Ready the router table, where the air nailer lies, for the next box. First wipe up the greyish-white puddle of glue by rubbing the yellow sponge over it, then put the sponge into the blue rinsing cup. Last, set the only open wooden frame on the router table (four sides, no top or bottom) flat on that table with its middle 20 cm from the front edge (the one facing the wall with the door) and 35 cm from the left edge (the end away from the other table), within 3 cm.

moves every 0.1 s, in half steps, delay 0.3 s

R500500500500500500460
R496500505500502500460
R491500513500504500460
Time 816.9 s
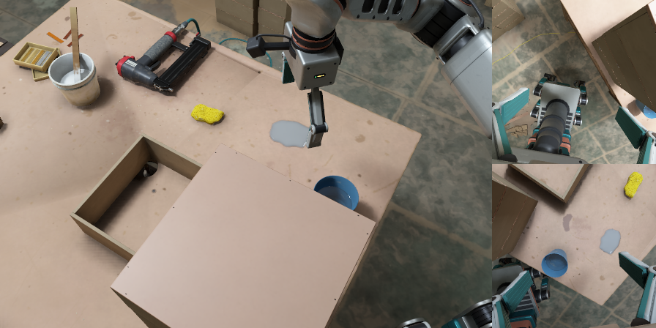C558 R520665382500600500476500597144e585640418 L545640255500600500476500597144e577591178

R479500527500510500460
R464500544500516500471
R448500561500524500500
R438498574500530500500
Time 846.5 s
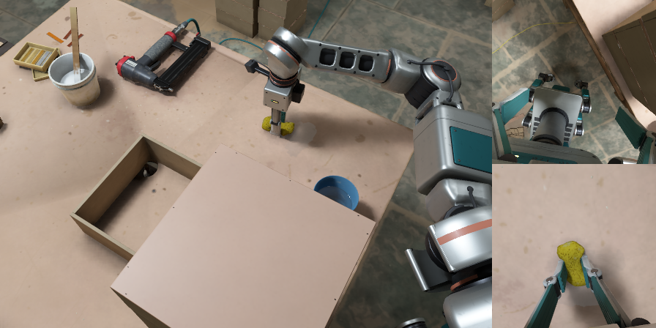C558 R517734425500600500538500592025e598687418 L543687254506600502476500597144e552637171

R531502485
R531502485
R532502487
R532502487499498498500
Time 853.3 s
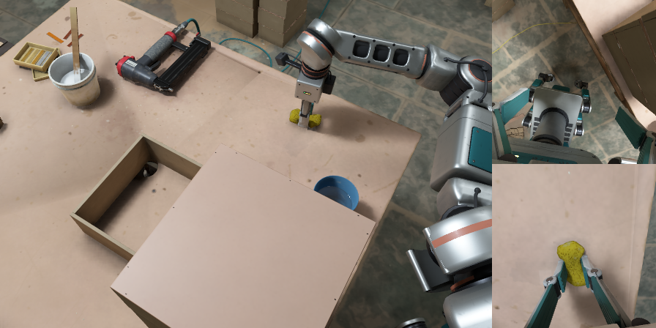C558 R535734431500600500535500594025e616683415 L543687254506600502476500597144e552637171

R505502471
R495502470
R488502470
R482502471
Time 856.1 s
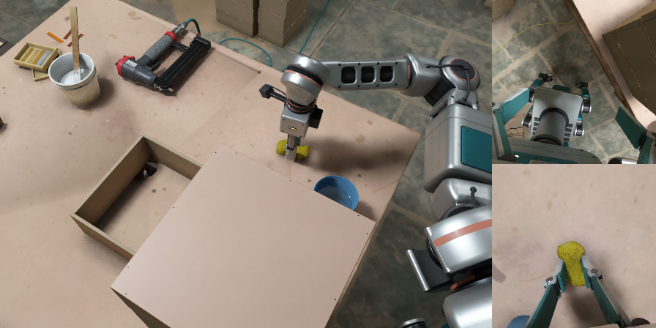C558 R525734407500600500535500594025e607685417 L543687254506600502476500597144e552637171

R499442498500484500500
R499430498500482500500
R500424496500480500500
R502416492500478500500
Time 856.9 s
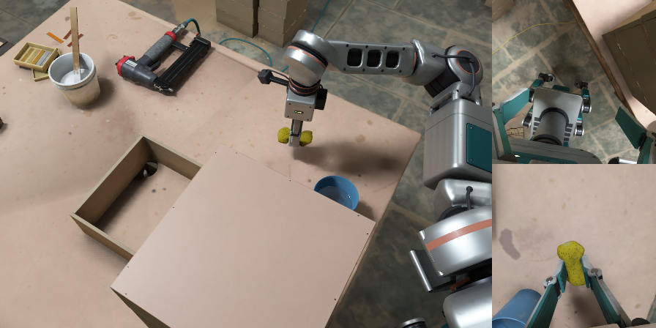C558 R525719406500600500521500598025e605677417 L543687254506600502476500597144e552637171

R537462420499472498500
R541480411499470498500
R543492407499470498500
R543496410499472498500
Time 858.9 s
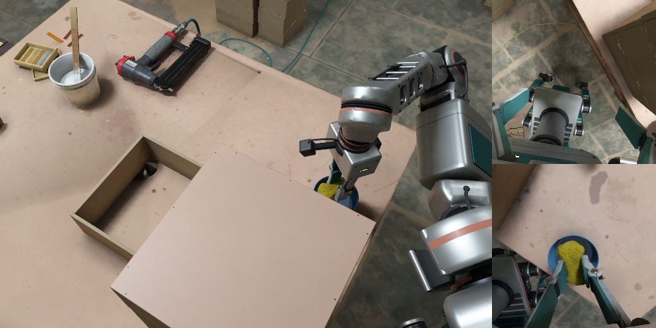C558 R544707364500600500468500595025e599678417 L543687254506600502476500597144e552637171

R502508499
R502512499
R502514499
R502516499
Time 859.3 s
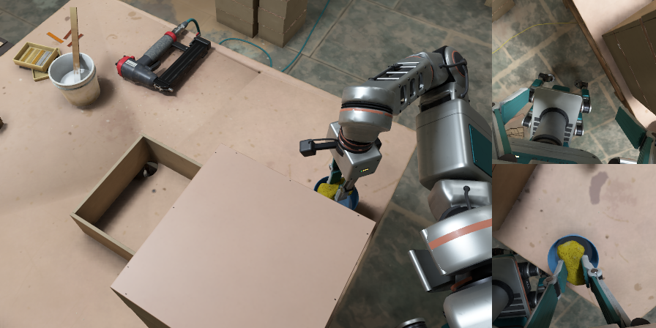C558 R544708364500600500468500595025e599678417 L543687254506600502476500597144e552637171

R502516499
R502516499
R500514500
R500514500
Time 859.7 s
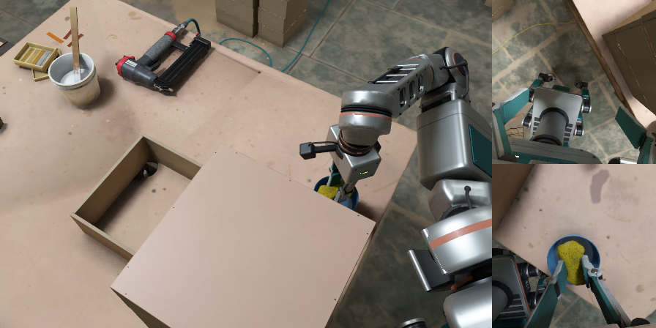C558 R544710364500600500468500595025e600679417 L543687254506600502476500597144e552637171

R500514500
R500514500
R500516500e503512501
R500516500
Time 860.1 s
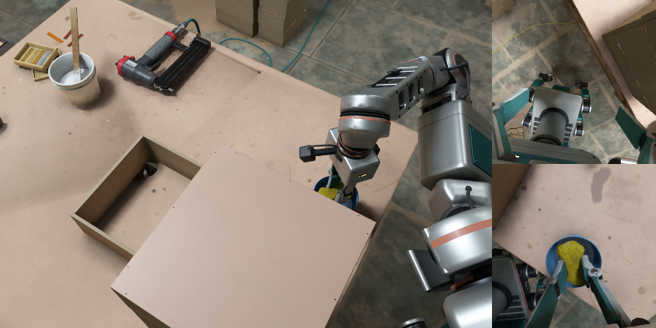C558 R544712364500600500468500595025e601680417 L543687254506600502476500597144e552637171

R499516498
R499516498
R499516498
R500516500
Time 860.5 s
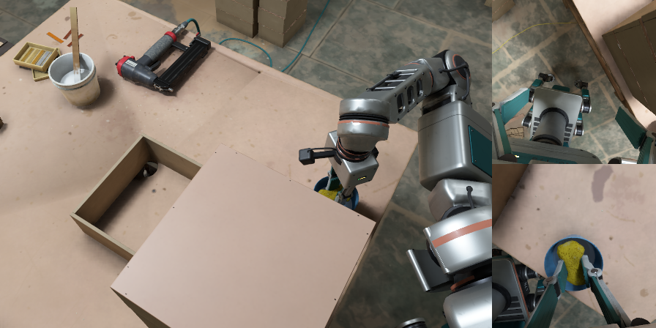C558 R544715364500600500468500595025e601681417 L543687254506600502476500597144e552637171

R500514500
R500510500
hold
hold
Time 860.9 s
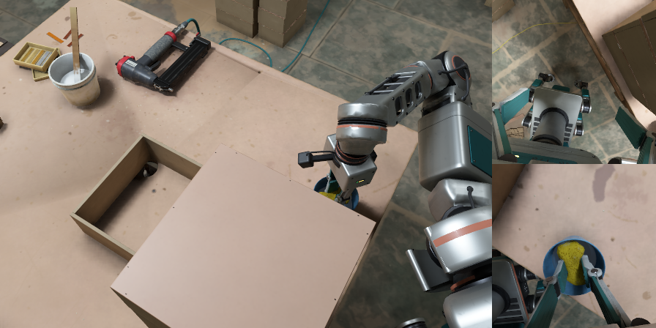C558 R544717364500600500468500595025e602682417 L543687254506600502476500597144e552637171

hold
R500500500500500500512
hold
R501502502
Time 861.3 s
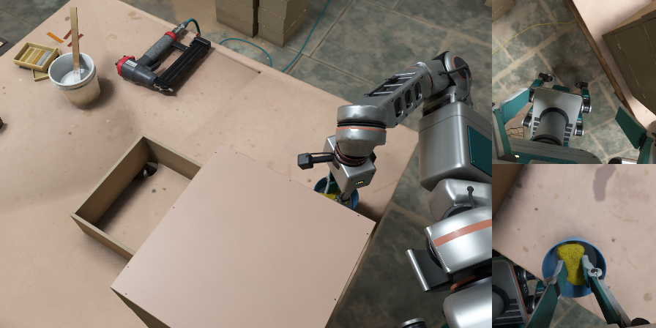C558 R544718364500600500468500595025e602682417 L543687254506600502476500597144e552637171

hold
R501502502500500500512
hold
R501500502
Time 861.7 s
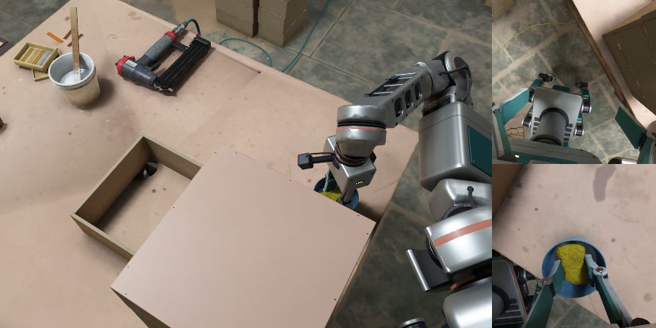C558 R544718364500600500468500595038e602682417 L543687254506600502476500597144e552637171

hold
hold
hold
hold
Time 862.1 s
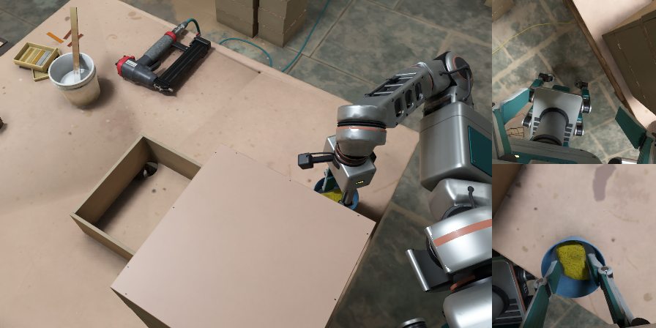C558 R544718364500600500468500595050e603682417 L543687254506600502476500597144e552637171

hold
R502494499
R502486499
R502474499
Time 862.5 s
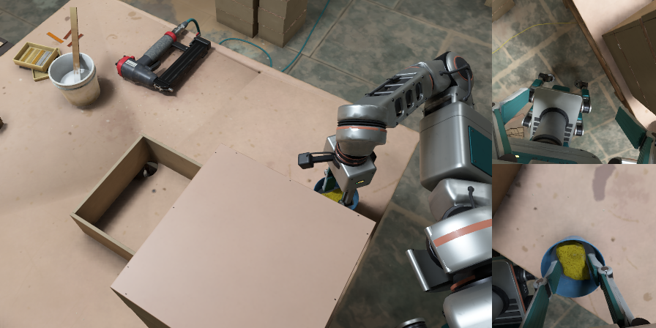C558 R544718364500600500468500595050e603682417 L543687254506600502476500597144e552637171

R500466500
R501456502
R496450505500502500500
R480446513500508500500
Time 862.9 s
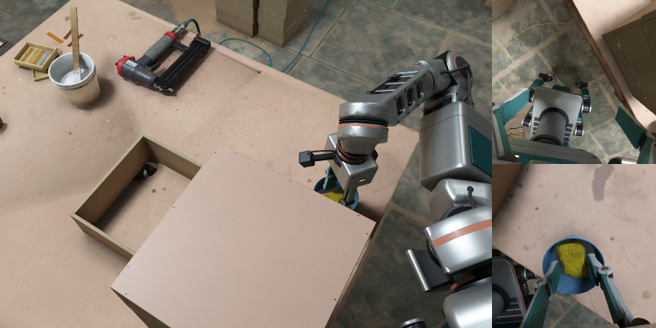C558 R545716364500600500468500595050e603682417 L543687254506600502476500597144e552637171

R459450521500514500500
R438462529500520500500
R427476534500524500500e448486500
R422486534500526500500
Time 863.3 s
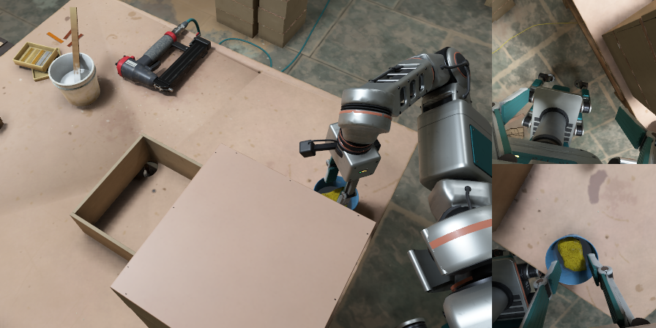C558 R543708365500600500470500595050e600679417 L543687254506600502476500597144e552637171

R421492535500526500500
R419498536501526502500
R417502538501524502500
R417504538501524502500
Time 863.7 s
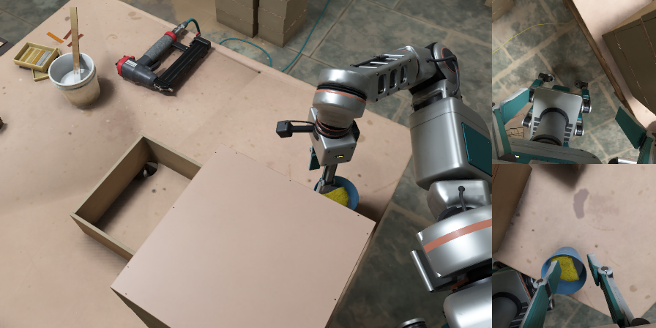C558 R532704370500600499482501598050e593676417 L543687254506600502476500597144e552637171

R419504536501524502500
R419504532501526502500
R419502529503526501500e443500491
R423500524503522501500e441500489
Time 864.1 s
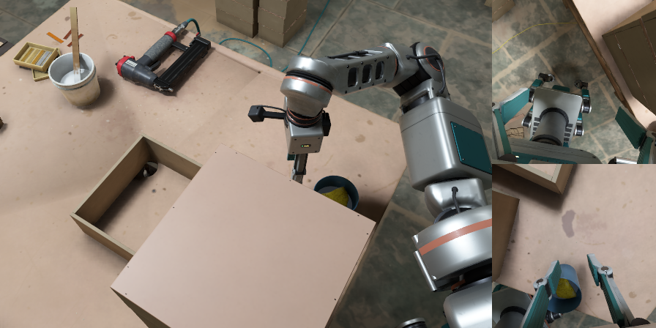C558 R521704375500600499493501600050e585675417 L543687254506600502476500597144e552637171

R428498521503520501500
R435498517501518502500
R446500515499516503500
R455502511499514503500e467508492
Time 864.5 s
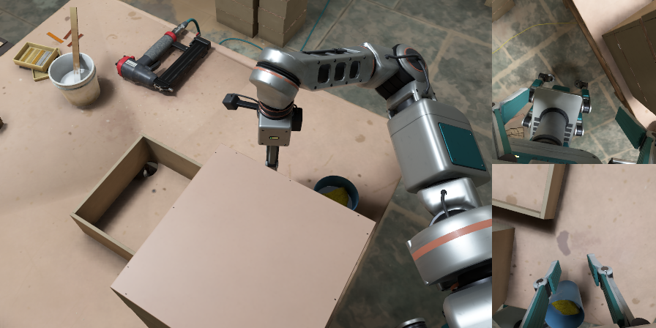C558 R508704381501600500508500600050e576676416 L543687254506600502476500597144e552637171

R461502510501510502500e476490492
R463500509500510500500
R460500508500510500500
R444500509500514500500
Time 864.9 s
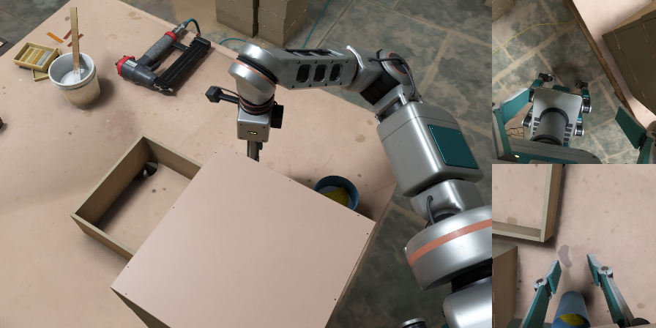C558 R499704383500600500517500599050e568678414 L542687254506600502476500597144e552637171

R430498513501520502500
R416498513499522503500
R409502512499524503500
R409504510499524503500e444462467
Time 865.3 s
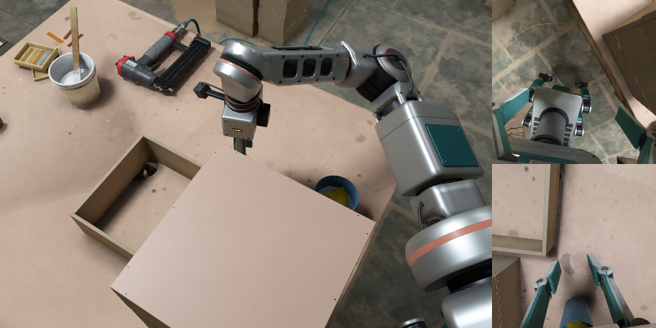C558 R493704385501600500523500597050e565673413 L542687254506600502476500597144e552637171

R413502507499524503500e437482467
R415502508499522503500e430504468
R415504508499522503500e428518467
R421510509501522502500e430526468
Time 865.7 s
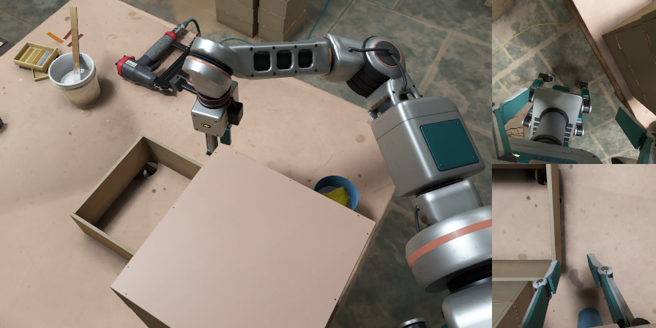C558 R481704387501600500533500594050e558663408 L543687254506600502476500597144e552637171

R432516507501520502500e440530472
R444518504501516502500e452526476
R456516501501514502500e462522481
R469510500e474514488
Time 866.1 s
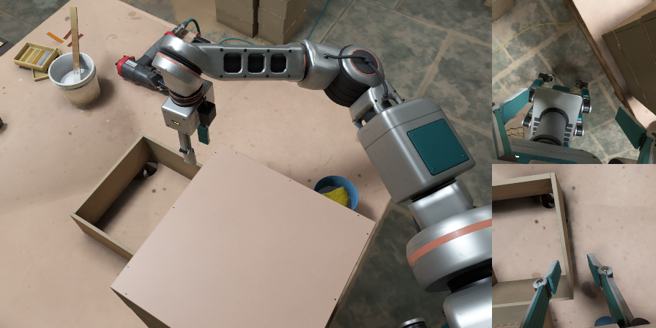C558 R467705388501600500546500589050e547663402 L543687254506600502476500597144e552637171

hold
hold
hold
hold
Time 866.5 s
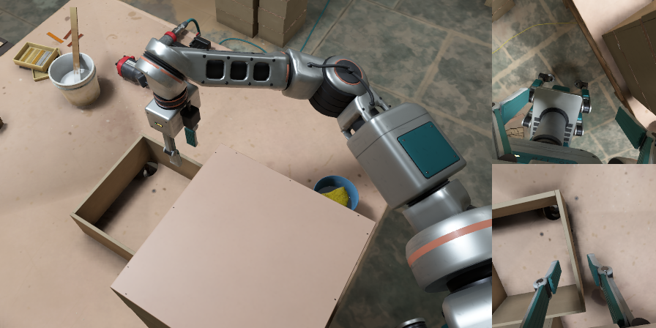C558 R460707388501600500552500586050e540667398 L542687254506600502476500597144e552637171

hold
R502512499
R500500500
hold
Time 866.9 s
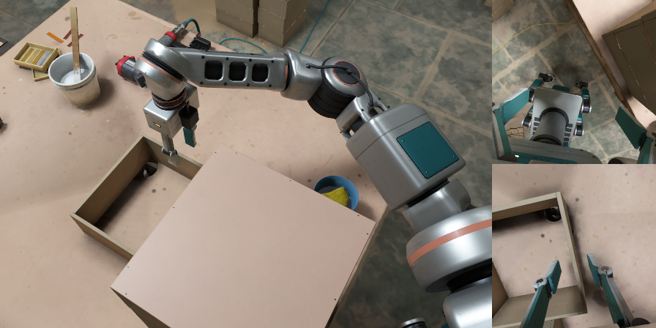C558 R459707388500600500552500585050e539667398 L543687254506600502476500597144e552637171

hold
hold
hold
hold
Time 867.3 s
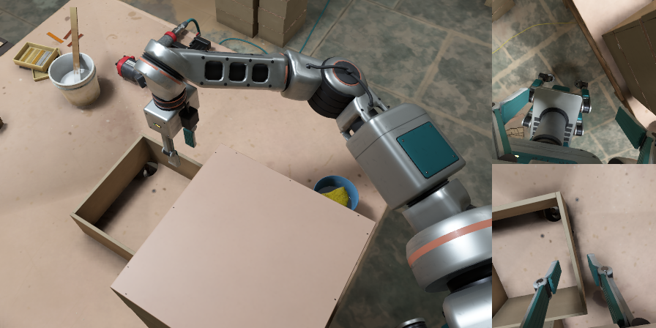C558 R459708388500600500552500585050e539667398 L543687254506600502476500597144e552637171

R500502500 L500498500
R500502500 L502494499e509486499
L503486501e514478500
R500502500e499500498 L503480501499500503500e520468502
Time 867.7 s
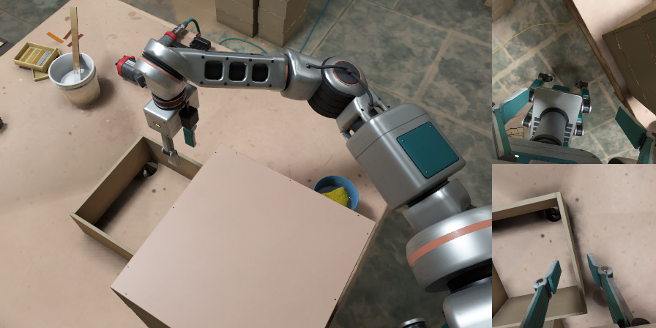C558 R459707388500600500552500585050e539667398 L543687254506600502476500597144e552637171

L503476501e521466503
Re499502498 L500474500e524462504
Re501500497 L500470500e525460503
Re501498497 L500468500e527458505
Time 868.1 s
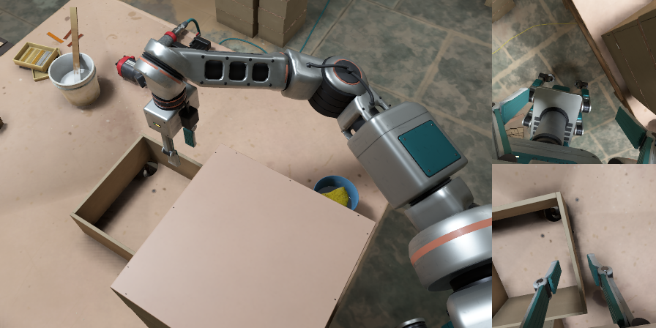C558 R459707388500600500552500585050e539667398 L543685254506600502476500597144e554634171

Re502494496 L500468500e527458505
Re502494496 L500470500e525460506
R500500500e504492495 L500472500e524464504
Re504494495 L499476498e520470506
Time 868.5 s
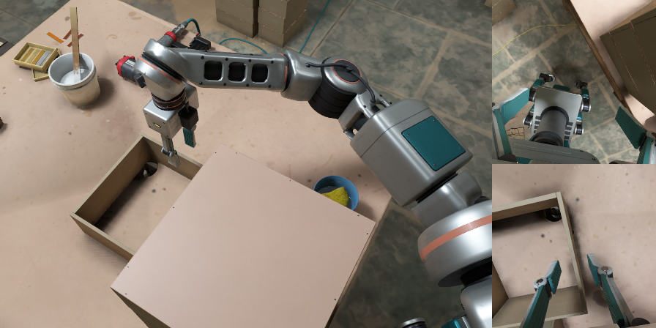C558 R459707388500600500552500585050e539666398 L543680254505600502476500597144e557628172

L498480501e517474501
R500498500 L497486499501500497500e511482503
L496494500
R500498500 L497498499
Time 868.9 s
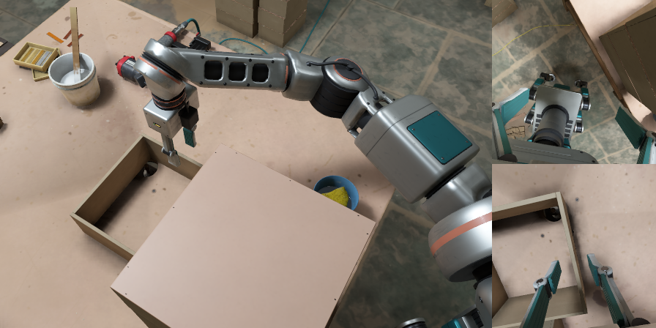C558 R459707388500600500552500585050e540665397 L543675254505600501476500597144e561622172

hold
hold
R500508500499500498500
R500520500498500497500
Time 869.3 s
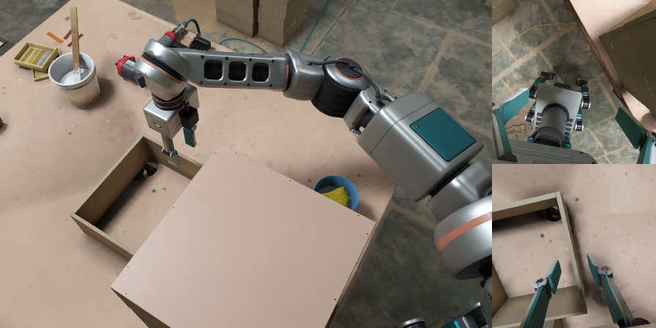C558 R459707388500600500552500585050e540664396 L543674254507600502476500597144e562620173

R500540500495500492500
R499556498493500488485
R501566497492500486500
R501568497492500486500e483510485
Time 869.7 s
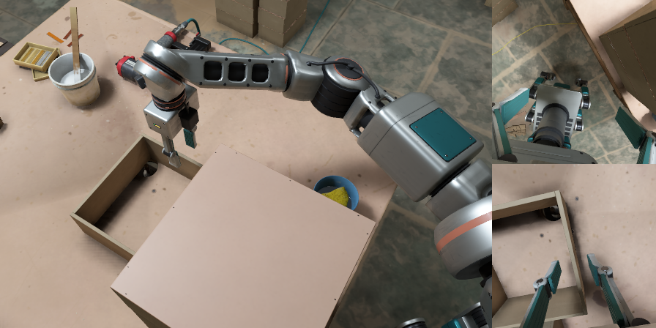C558 R459709388501600499552500585050e540665396 L543674254506600502476500597144e562620173

R503558501493500488500e484506486
R501544502495500492500e488502489
R499526503
hold
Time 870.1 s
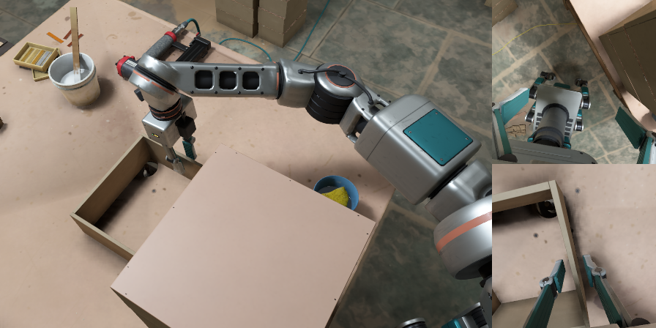C558 R460719388509599495552500585035e537667394 L543674254506600502476500597144e562620173

hold
R500502500498500501485
hold
hold
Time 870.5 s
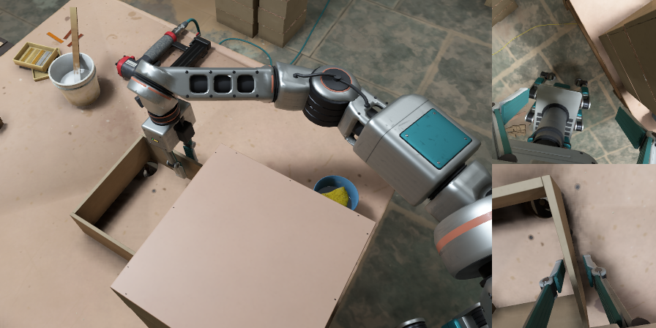C558 R460723388512599493552500585035e536667393 L543674254506600502476500597144e562620173

hold
hold
hold
R500500500500500500480
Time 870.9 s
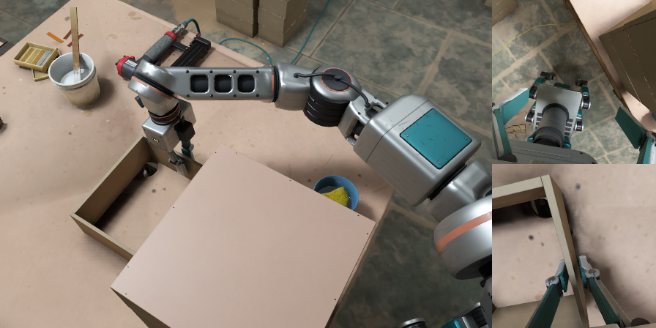C558 R460724388511599493552500585020e536667393 L543674254506600502476500597144e562620173

hold
hold
hold
hold
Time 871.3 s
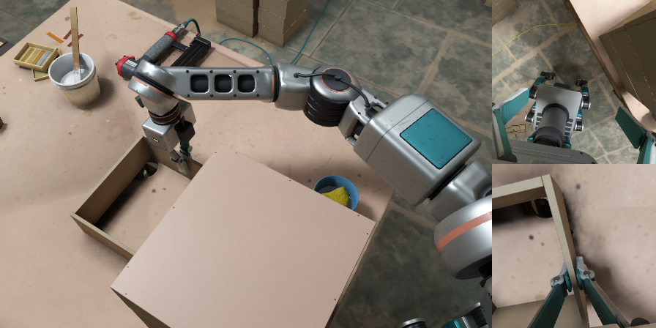C558 R460724388511599493552500585007e536667393 L543674254506600502476500597144e562620173

hold
hold
hold
R500494500
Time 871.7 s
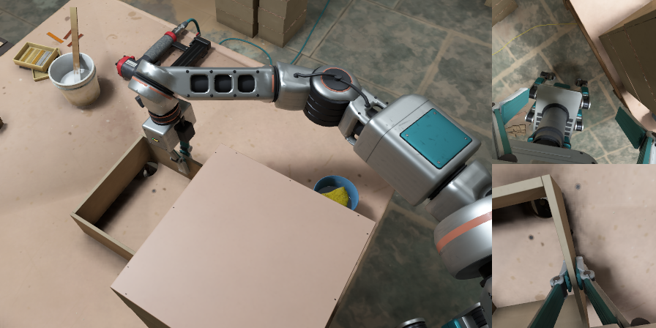C558 R460724388511599493552500585007e536667393 L543674254506600502476500597144e562620173

R500486500
R500472500
R500460500
R500454500
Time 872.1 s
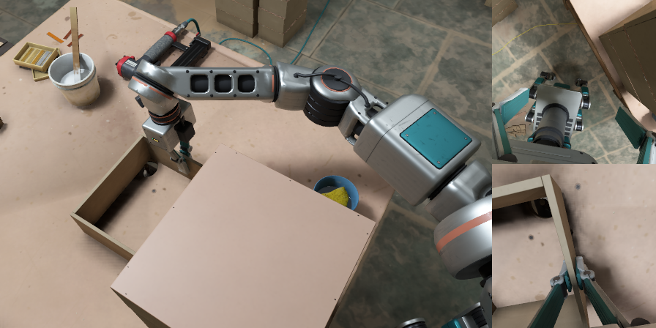C558 R460724388511599493552500585007e536667393 L543674254506600502476500597144e562620173

R500452496
R501454497
R502464499
R500476500
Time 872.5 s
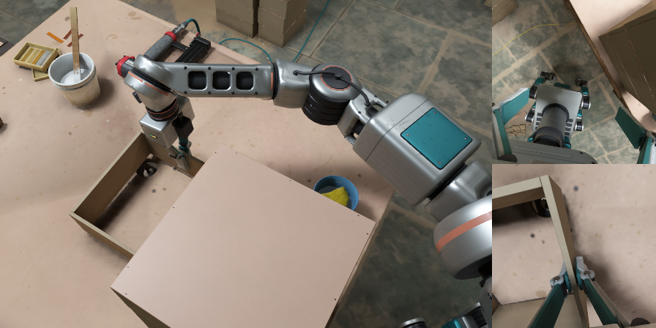C558 R460718389512599495552498585007e535665392 L542674254506600502476500597144e562620173

hold
hold
hold
R503494501495500503500
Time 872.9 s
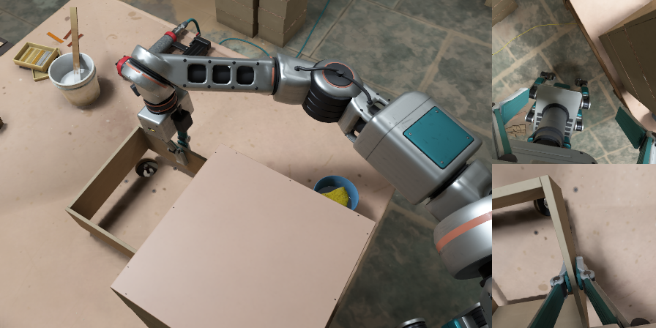C558 R460714388512599494552499585007e535662391 L543674254506600502476500597144e562620173

R506494506
R512496511
R517496520494500501500
R524496527494500501500
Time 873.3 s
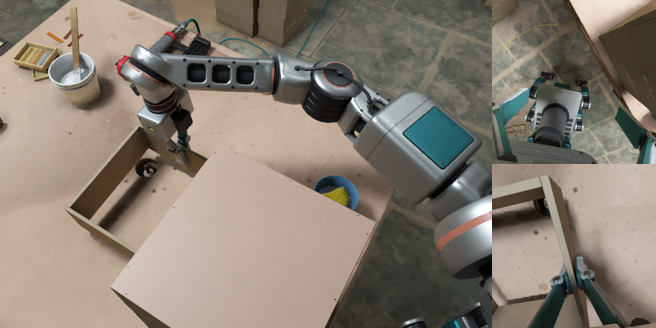C558 R460713388512599494552498585007e535662391 L542674254506600502476500597144e562620173

R528496537
R531496546
R534496554
R538496561
